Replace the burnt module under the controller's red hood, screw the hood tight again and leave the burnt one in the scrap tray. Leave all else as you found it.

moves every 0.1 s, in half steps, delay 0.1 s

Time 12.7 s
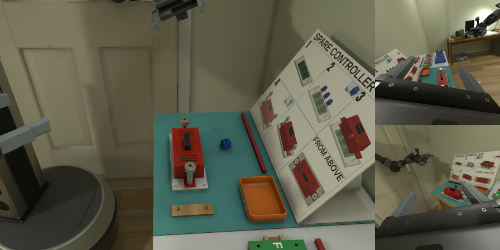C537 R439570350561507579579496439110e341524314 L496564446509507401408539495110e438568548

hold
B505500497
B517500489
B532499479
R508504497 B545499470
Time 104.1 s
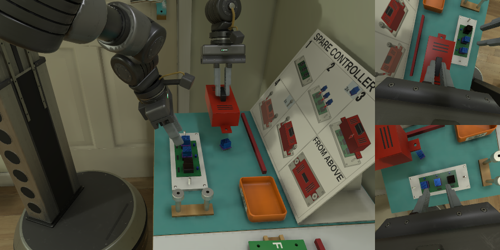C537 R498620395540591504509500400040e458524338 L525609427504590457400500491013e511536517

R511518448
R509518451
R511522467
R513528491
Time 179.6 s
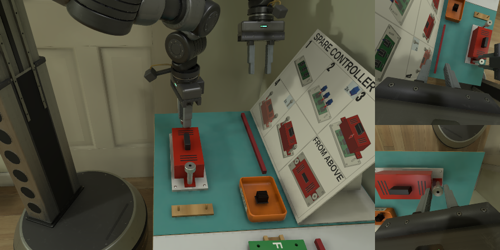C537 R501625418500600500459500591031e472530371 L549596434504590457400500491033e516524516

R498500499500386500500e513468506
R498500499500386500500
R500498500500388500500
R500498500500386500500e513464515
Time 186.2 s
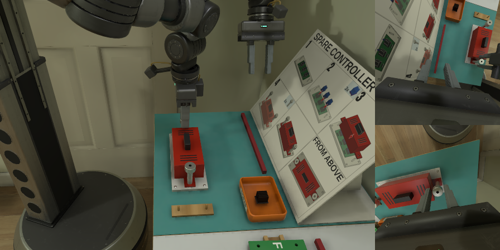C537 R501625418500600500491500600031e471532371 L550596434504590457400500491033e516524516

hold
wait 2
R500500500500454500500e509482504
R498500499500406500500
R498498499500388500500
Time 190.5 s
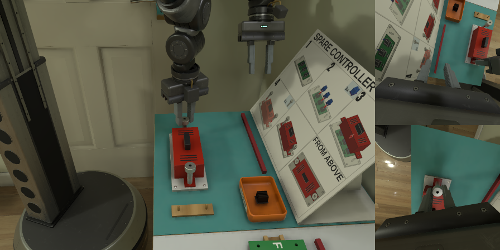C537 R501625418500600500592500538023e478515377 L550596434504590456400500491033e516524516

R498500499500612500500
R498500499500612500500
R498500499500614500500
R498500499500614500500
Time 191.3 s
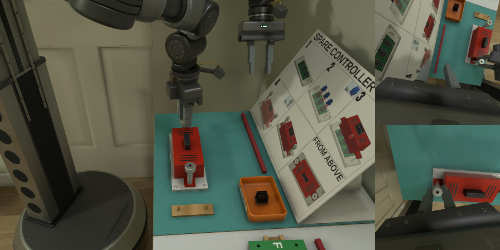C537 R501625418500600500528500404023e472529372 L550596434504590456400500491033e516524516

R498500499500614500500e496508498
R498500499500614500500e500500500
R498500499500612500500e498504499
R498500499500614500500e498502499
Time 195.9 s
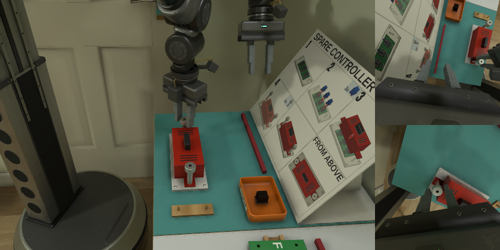C537 R500625418500600500581500441031e477517376 L550596434504590457400500491033e516524516

R500500500500386500500e499500497
R498500499500386500500e500498500
R497500501500388500500
R500500500500386500500
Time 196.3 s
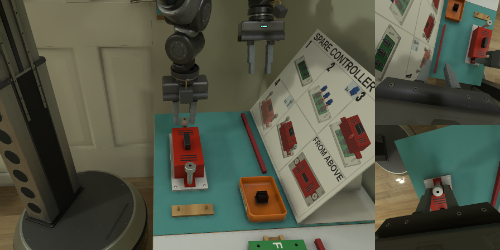C537 R500625418500600500598500521031e477517376 L550596434504590457400500491033e516524516

R502500501500394500500
R499500502499434502500
R500498500500476500500
hold
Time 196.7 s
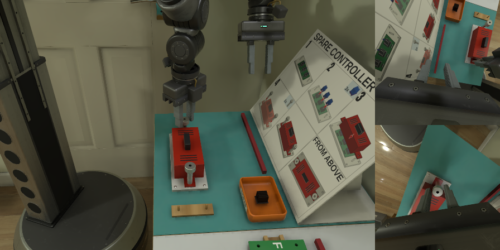C537 R501625418500600500568500573031e479512380 L550596434504590456400500491033e516524516

R499500497500500500469
hold
hold
hold
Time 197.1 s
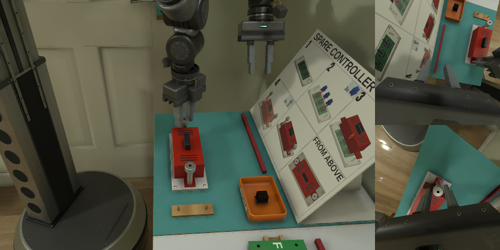C537 R501625418500600500567500574026e479511380 L549596434504590457400500491033e516524516

hold
hold
hold
hold
hold
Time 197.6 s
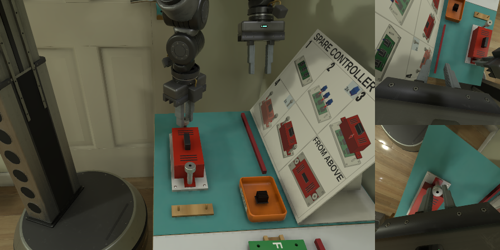C537 R501625418500600500567500574024e479512380 L550596434504590457400500491033e516524516

R498500499500546500500
R498500499500590500500
R498500499500608500500
R498500499500608500500
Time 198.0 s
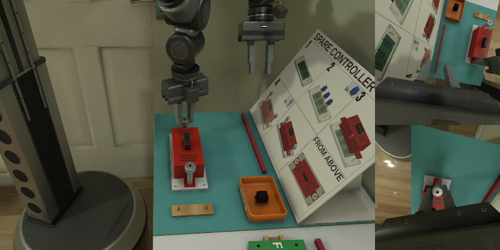C537 R501625418500600500592500540024e478514378 L550596434504590457400500491033e516524516

R498500499500608500500
R498500499500608500500
R498500499500608500500
R498500499500608500500
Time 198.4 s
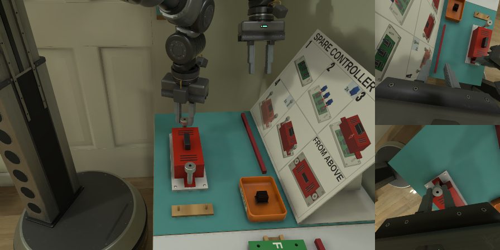C537 R501625418500600499592500461024e476521375 L550596434504590456400500491033e516524516

R498500499500608500500
R498500499500610500500
R498500499500608500500
R498500499500608500500
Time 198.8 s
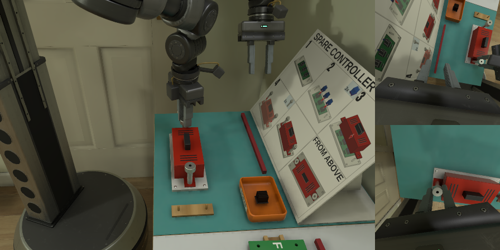C537 R501625418500600500536500407024e473528372 L550596434504590456400500491033e516524516

R498500499500606500500e491522496
R498500499500608500500e497508497
R498500499500610500500e501498498
R498500499500608500500e499500497
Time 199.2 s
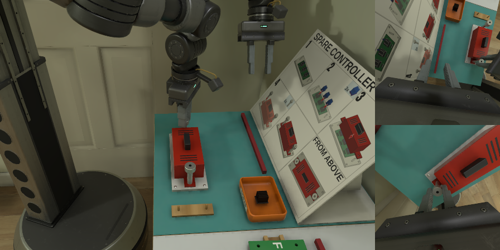C537 R501625418500600500458500409024e471532371 L550596434504590456400500491033e516524516

R498500499500608500500e500498500
R498500499500606500500e500500500
R498500499498608499500e500500500
R498500499498608499500e500500500
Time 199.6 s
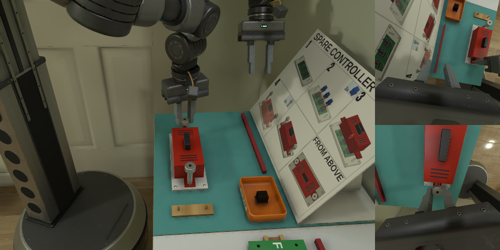C537 R501625418500600500406500466024e471532371 L550596434504590456400500491033e516524516

R498500499500608500500e498504499
R498500499500606500500e500498500
R498500499500610500500e500500500
R500500500500612500500e500500500
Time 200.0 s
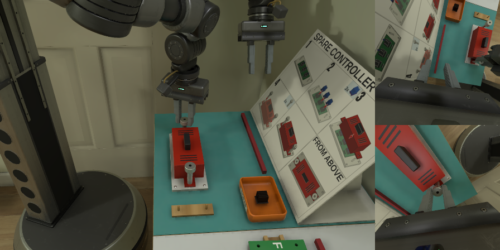C537 R501625418500600500410500544024e471532371 L550596434504590457400500491033e516524516

R499500502500610500500e497508501
R502500501500612500500e498504499
R500500500500610500500
R500498500500602500500
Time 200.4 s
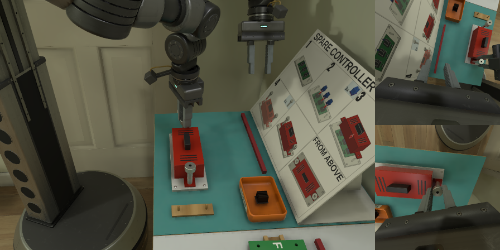C537 R501625418500600500469500595025e471533371 L550596434504590457400500491033e516524516

R498500499500566500500
R500500500500526500500
hold
hold
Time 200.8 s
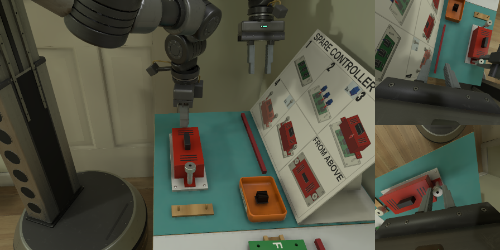C537 R500625418500600500507500600024e470536371 L549596434504590457400500491033e516524516

R501500498
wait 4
R502500496500502500517
hold
R501500498
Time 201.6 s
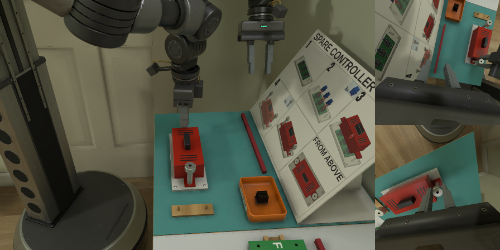C537 R500625418500600500508500600027e469536371 L549596434504590456400500491033e516524516

hold
R499488502e507482499
R499464502e516460494
R502442501502496492500e517444477
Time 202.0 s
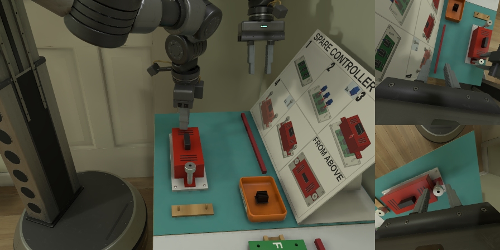C537 R501625417500600500508500600041e470535371 L550596434504590457400500491033e516524516

R498432499502488481503e509438456
R488432497504482473514e499448445
R474438495505482469500e490462440
R462444491505482469527e483478442
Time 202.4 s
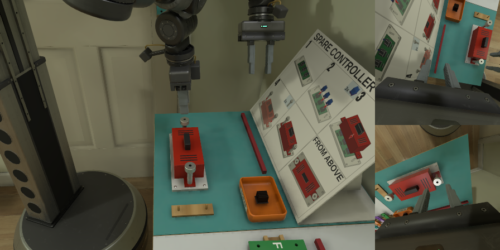C537 R500611417512599502501498600043e472523363 L550596434504590456400500491033e516524516

R454446490503482469500e485476451
R461460493500486476500e494476471
R479482497501492489500e498484490
hold
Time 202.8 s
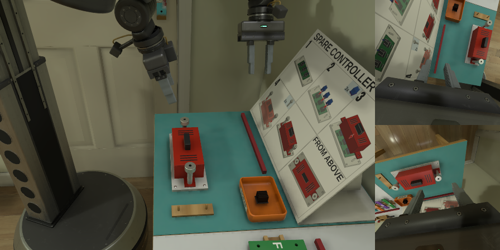C537 R492600415533594507488497599070e469517353 L549596434504590457400500491033e516524516

hold
hold
hold
hold
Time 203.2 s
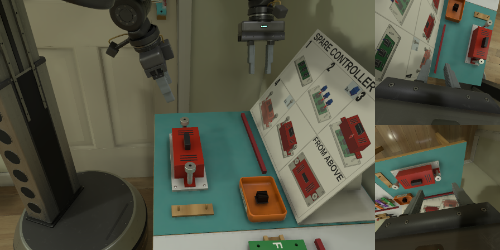C537 R491600416533594507487497599070e469516352 L550596434504590457400500491033e516524516

hold
R499500502
hold
R500500500498500499500
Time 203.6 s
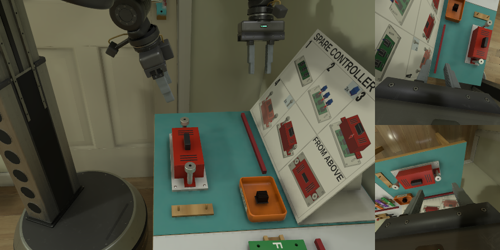C537 R491600416533594507487497599070e469516352 L549596434504590457400500491033e516524516

hold
hold
hold
hold
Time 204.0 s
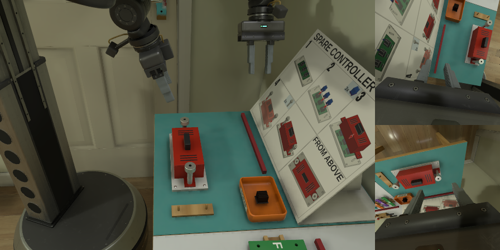C537 R491600416534594507487498599070e470516353 L549596434504590457400500491033e516524516

hold
hold
hold
hold
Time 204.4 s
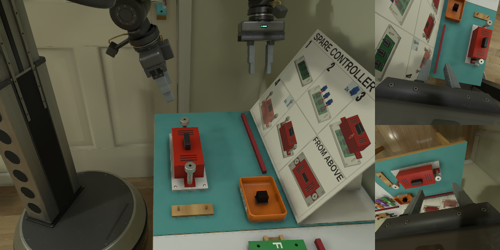C537 R491600416534594507487498599070e470516353 L550596434504590457400500491033e516524516

hold
hold
hold
hold
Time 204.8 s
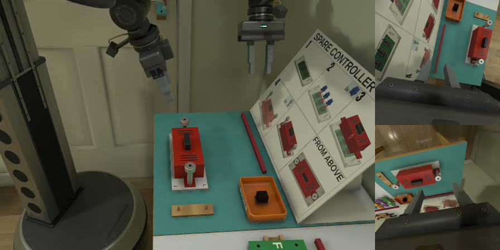C537 R491600416534594507487498599070e470516353 L549596434504590457400500491033e516524516

done
